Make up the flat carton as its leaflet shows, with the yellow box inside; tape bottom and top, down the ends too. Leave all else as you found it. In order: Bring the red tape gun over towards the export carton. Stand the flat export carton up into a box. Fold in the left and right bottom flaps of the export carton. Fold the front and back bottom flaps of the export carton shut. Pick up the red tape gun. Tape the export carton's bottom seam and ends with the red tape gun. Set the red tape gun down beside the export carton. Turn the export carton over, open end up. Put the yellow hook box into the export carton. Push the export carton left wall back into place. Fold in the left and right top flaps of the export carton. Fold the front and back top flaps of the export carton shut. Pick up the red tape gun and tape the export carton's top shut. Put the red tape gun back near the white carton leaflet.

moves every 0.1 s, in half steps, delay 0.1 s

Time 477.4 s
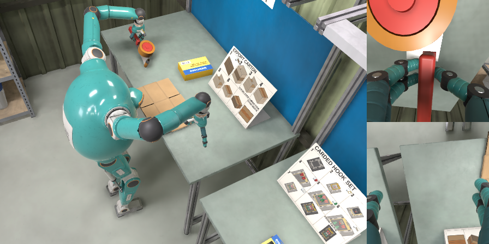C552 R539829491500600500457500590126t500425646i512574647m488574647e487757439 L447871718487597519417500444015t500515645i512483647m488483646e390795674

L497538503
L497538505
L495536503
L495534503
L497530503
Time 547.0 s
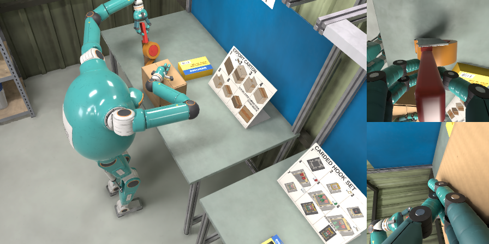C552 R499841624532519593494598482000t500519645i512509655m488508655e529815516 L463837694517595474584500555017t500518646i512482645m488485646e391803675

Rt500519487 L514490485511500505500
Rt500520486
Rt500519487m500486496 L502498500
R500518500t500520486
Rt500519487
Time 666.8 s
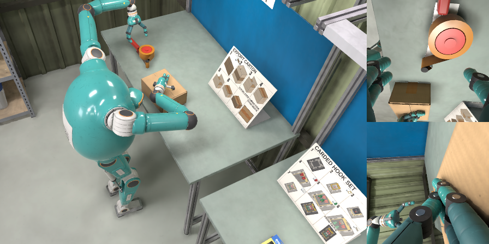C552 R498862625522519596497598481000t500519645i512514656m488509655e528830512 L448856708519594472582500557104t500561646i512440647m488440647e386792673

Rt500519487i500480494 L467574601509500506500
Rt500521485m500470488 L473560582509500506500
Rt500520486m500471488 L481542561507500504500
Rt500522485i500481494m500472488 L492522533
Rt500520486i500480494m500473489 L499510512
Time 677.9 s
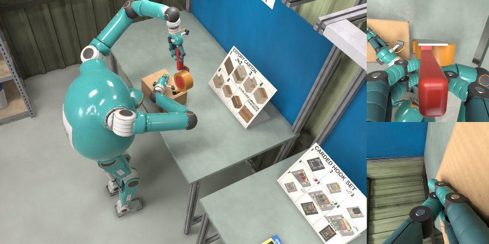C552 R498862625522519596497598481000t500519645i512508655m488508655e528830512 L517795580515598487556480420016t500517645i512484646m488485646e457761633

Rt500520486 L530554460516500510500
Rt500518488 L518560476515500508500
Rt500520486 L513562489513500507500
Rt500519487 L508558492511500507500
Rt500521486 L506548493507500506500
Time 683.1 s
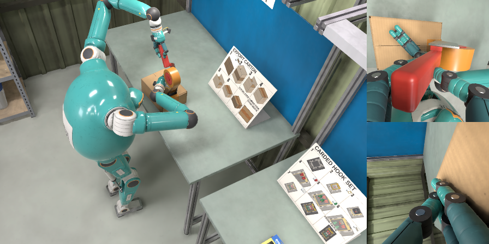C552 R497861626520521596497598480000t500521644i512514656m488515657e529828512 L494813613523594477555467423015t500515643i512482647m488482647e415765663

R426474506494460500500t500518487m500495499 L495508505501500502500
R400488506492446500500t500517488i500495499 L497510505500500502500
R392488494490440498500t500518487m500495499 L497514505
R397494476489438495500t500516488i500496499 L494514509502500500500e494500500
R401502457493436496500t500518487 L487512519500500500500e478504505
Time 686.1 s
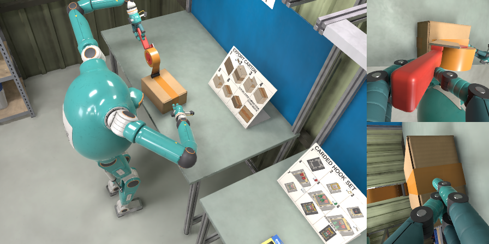C552 R514871576486534593505594466000t500522643i512515657m488517657e525823453 L461820659533586462550450429015t500515644i512483647m488483647e369783665

R501502515t500518487i500496499m500495499 L500502502
Rt500516489i500498500
Rt500517487
Rt500516489m500495499
Rt500517487i500496499
Rt500516489i500495499
Rt500518487i500496499
R500502498t500516489i500497500
Rt500517487 Li500531482m500531482
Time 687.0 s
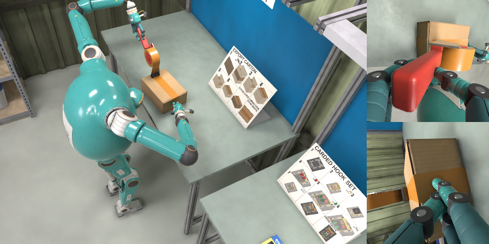C552 R514871578488534593505594466000t500522643i512515656m488517657e526823455 L461820659534586461550449430015t500515644i512483647m488483647e369783665

R500500500t500515489
Rt500517487i500493499
Rt500516488
Rt500518487m500495499 L497502503
Rt500517488 L493502511502500500500
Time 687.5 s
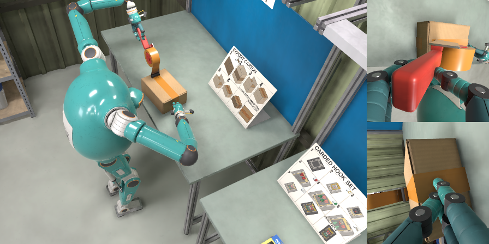C552 R514871578488534593505594466000t500522643i512516657m488516657e526823454 L461820659534586461550449430015t500515644i512483647m488483647e369783665

Rt500518487 L489504518500500500500
Rt500516489 L486506523498500500500
Rt500518487 L483506527493500494500
Rt500516489 L484510525481500485500
Rt500518487 L485514521470502480500e481518495
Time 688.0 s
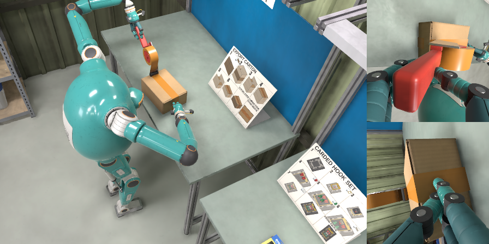C552 R514871578488534593505594466000t500522643i512516657m488516657e526823454 L457821664538581456547442433015t500516644i512483647m488484646e365785663

Rt500516489 L485516521466502477500t500473488m500529483
Rt500518487 L487514519469500476500
Rt500516489 L490514516472498479500t500472487i500526486m500525486
Rt500518487 L493510511479500485500t500476490i500521490m500520490
Rt500516489 Lt500475489i500519490m500519491
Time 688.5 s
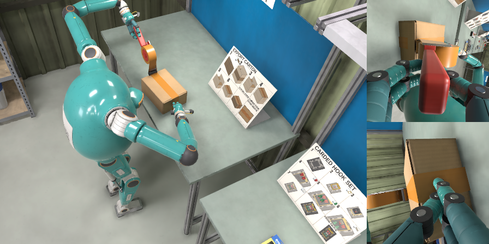C552 R514871578488534593505594466000t500522643i512516657m488516657e526823455 L454824668552557436533418453015t500519646i512487644m488487644e363788663

Rt500518487 L500500502498500500500t500471486i500521489m500520490
Rt500516489 L500498500t500468484i500523488m500523489
Rt500518487 Lt500466482i500524487m500524488
Rt500516489
Rt500518487 Lm500523488
Rt500516489 L500498498
Rt500518487
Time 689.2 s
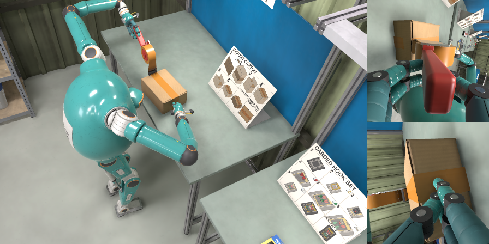C552 R514871578488534593505594466000t500522643i512516657m488516657e526823454 L454825669553553434531415456015t500519646i512487644m488487643e363788663

Rt500516489
Rt500518487
Rt500516489
Rt500518487 L498500501498500500500
Rt500516489 L492506508489500493500
Rt500518487 L485516519481500487500
Rt500516489 L481522528474500481500t500466481i500523488m500522489
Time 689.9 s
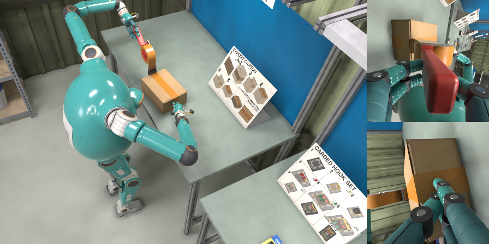C552 R514871578488534593505594466000t500522643i512516657m488516657e526823454 L453825670554548431528412461015t500519647i512488644m488488643e363788663

Rt500518487 L478524532470500478500
Rt500516489 L483518529476500482500i500521490
Rt500518487 L486510521484500488500
Rt500516489 L491502512495500497500
Rt500518487 L495498503503500503500
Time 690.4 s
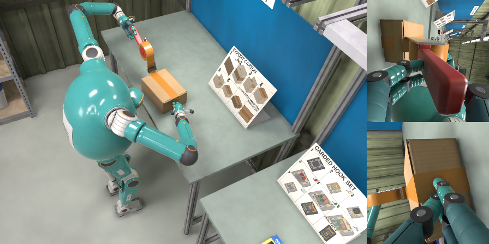C552 R514871578488535593505594466000t500522643i512516657m488516657e526823455 L448830677559527424516404477015t500520647i512489643m488488643e370788666

Rt500516489 L501500496507500504500i500521491m500521491
Rt500518487 L506508493505500503500
Rt500516489 L506516493501500502500
Rt500518487 L504518493500500500500
Rt500516489 L502518492t500464479i500520491
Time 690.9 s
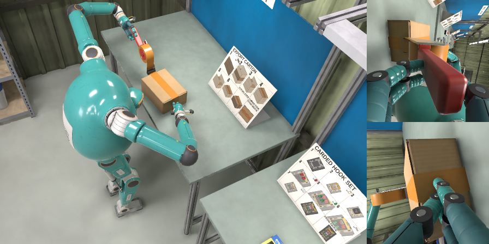C552 R514871578488534593505594466000t500522643i512516657m488516657e526823454 L449833676558534426519406472015t500520647i512488643m488488643e369787666

Rt500518487 L501516494
Rt500516489 L500510498
Rt500518487 L500502500
Rt500516489 L500498500
Rt500518487
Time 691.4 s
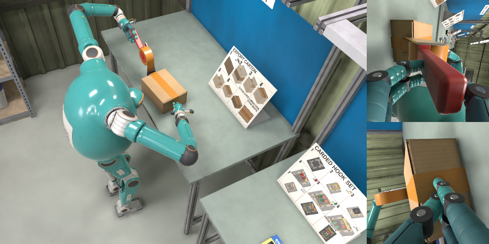C552 R514871578488534593505594466000t500522643i512516657m488516657e526823455 L449836676558534426519406472015t500520647i512488643m488488643e370788666

Rt500516489
Rt500518487 L500500500495500497500i500520492m500520492
Rt500516489 L500502500491500494500
Rt500518487 L500504498487500493500
Rt500516489 L501504496486500490500
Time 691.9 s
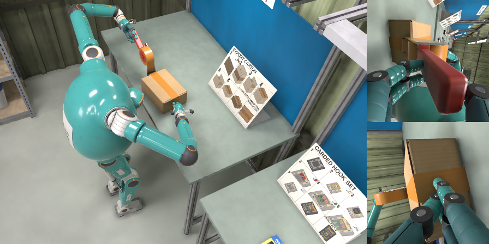C552 R514871578488535593505594466000t500522643i512516657m488516657e526823455 L449836676559531425518405475015t500520647i512488643m488487643e371788667

Rt500518487 L501502496488500491500
Rt500516489 L501500496490500491500
Rt500518487 L503500497491500494500t500463478i500519493
Rt500516489
Rt500518487
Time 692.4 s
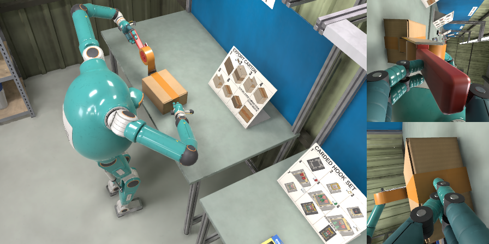C552 R514871578488535593505594466000t500522643i512516657m488517657e526823454 L449837676560524424514403480016t500520647i512488643m488487643e374788668

Rt500516489 L501496494
Rt500518487
Rt500516489 L501504494
Rt500518487 L501514494
Rt500516489 L503520495t500463477m500519493
Rt500518487 L503522495
Rt500516489 L504524493
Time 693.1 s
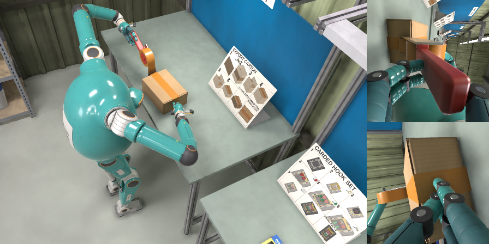C552 R514871578488535593505594466000t500522643i512516657m488517657e526823454 L449841676561524424514403480016t500520647i512488643m488487643e375788669

Rt500518487 L503524495
Rt500516489 L503522495i500518494
Rt500518487 L504518493e513510507
Rt500516489 L503510495e507512506
Rt500518487 Lt500463476
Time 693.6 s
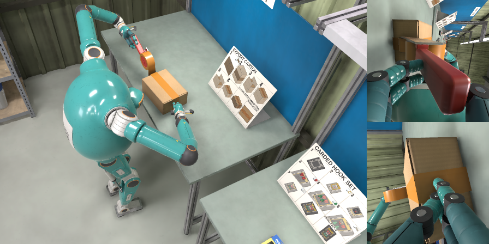C552 R514871578488535593505594466000t500522643i512516657m488517657e526823454 L450847675561524424514403480016t500520647i512487644m488486644e379790670

Rt500516489
Rt500518487
Rt500516489
Rt500518487 L500490498498502500500
Rt500516489 L500478502505502503500
Rt500518487 L494466509514502510500
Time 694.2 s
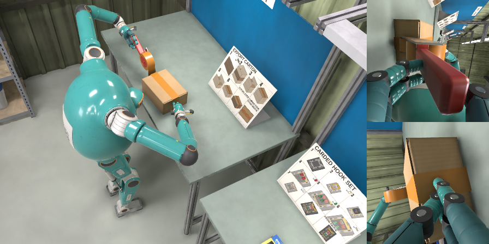C552 R515871578488535593505594466000t500522643i512516657m488517657e526823454 L450846676559528425516404477015t500519646i512487644m488486644e377789670

Rt500516489 L490458516523502516500
R501498494t500518487 L492450517527502517500t500464476
R506494485t500516489 L500444510527502517500
R513488474500502500500t500518487 L508436492528502519500
R519484466t500516489 L516428475530500522500
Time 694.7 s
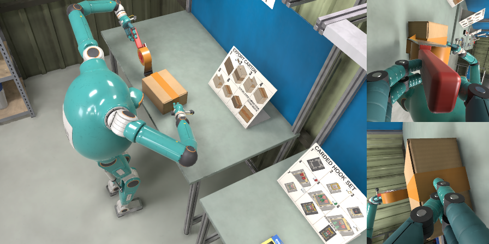C552 R515870576488535593505594466000t500522643i512516657m488517657e525822453 L448835679551554434530416455015t500517645i512486645m488485645e369786665

R520480460500502500500t500518487 L521422466530500520500i500521492m500522491
R520474460500502500500t500516489 L521420466530500520500
R522456462498504500500t500518487 L515422479526500519500
R524436463498504500500t500516489 L508424494523498516500
R524420463496504499500t500518487 L498426508517498513500t500466478i500523491m500523490
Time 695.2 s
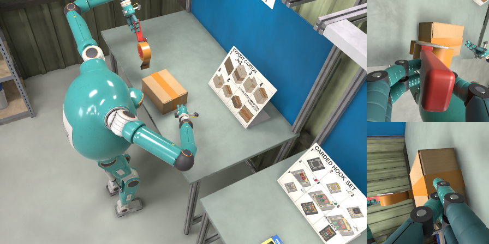C552 R522859564491536593504593465000t500522643i512516657m488517657e519811441 L453813673537582456546443432014t500516644i512484646m488484645e368783664

R526412463496506501500t500516489 L495430513514494512500
R528414464496506501500t500518487 L506450510509476513500
R530420462496504499500t500516489 L524470502506456516500
R530430462496504499500t500518487 L538484497503442519500i500524489m500524489
R530440464496506499500t500516489 L545492495503434519500
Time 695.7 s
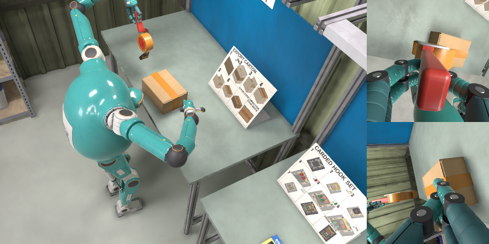C552 R529839555495539592503592461000t500522643i512516657m488517657e512793434 L455801675533590473569457441014t500515644i512484646m488484646e373781665

R527444466498506501500t500518487 L545494493500432518500
R525446465498506501500t500516489 L543494492498430518500
R524452469496504499500t500518487 L545494495495430519500e552480505
R521460472496504499500t500516489 L547494495493430519500
R515474483t500518487 L547494495492430517500
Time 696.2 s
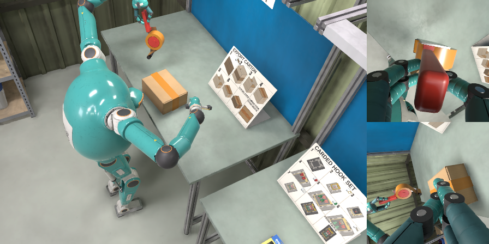C552 R537824545501543591500591457000t500522643i512516657m488517657e501785427 L469800674524597493597476504014t500515644i512484646m488484646e388776668

Rt500516489 L547496495488430516500
R500498500t500518487 L546494497486430513500
Rt500516489 L544494497487430511500
Rt500518487 L544494497485430509500t500469480i500526489e549480492
Rt500516489 L544494497486430505500
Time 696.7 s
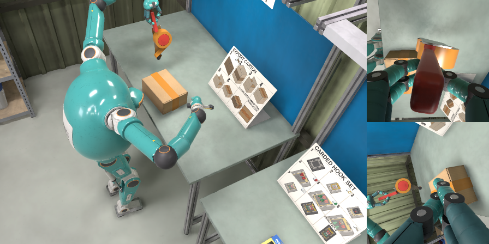C552 R537822544501543590500590457000t500522643i512516657m488517657e501785427 L481800673515599493575493566013t500514643i512483646m488484646e404771667

Rt500518487 L545494495487428503500
Rt500516489 L545494495489428501500
Rt500518487 L545494495494428500500
Rt500516489 L543492494498428500500
Rt500518487 L543494492500428498500t500470481i500527487m500525488
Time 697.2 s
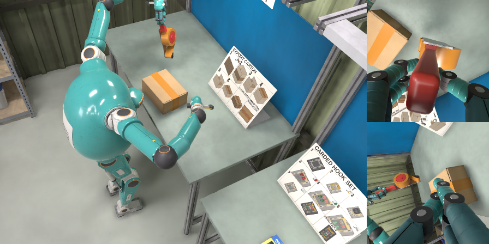C552 R537822544501543590500590457000t500522643i512516657m488517657e501785427 L494799672517599496516501599013t500514643i512483647m488484646e415768665

Rt500516489 L543494492500428498500
Rt500518487 L543492494500428498500
Rt500516489 L545492495500430498500e543478476
Rt500518487 L536496497500442500500
Rt500516489 L526496496500458500500
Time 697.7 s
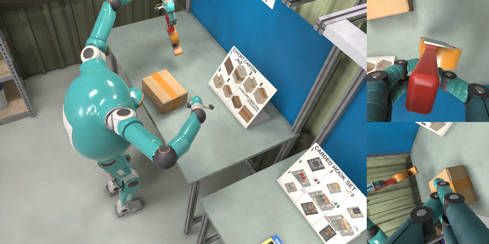C552 R537822544501543590500590457000t500522643i512516657m488517657e501785427 L506798670516598507454501589013t500514643i512483647m488484646e426764660

Rt500518487 L513498499502476499500
Rt500516489 L502498499502492499500
Rt500518487
Rt500516489 Lt500471482i500528487
Rt500518487
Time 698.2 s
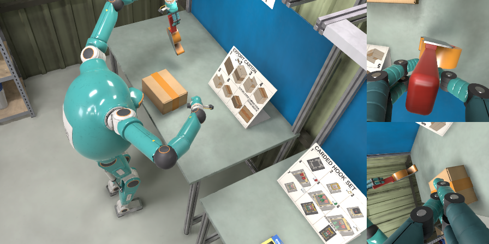C552 R537822544501543590500590457000t500522643i512516657m488517657e501785427 L507798670515598509445501583009t500513643i512482647m488491644e427764659

Rt500516489 Li500530485m500515492 B500499500
Rt500518487i500493498 B500497500
Rt500516489 L500496498502500500500 B500495500
Rt500518487 B500493500
Rt500516489i500496499m500495499 L500496498 B500490500
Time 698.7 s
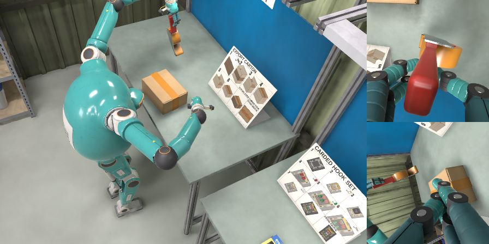C552 R538822543501543590500590457000t500522643i512514656m488517657e502785425 L508798668515598509445500583009t500513643i512482647m488491644e428764657

Rt500517487i500498500 B500488500
Rt500516489 B500486500
Rt500517487 B500485500
Rt500516489i500495499 Lt500472483i500531484m500514493 B501483500
Rt500517487 B501480500
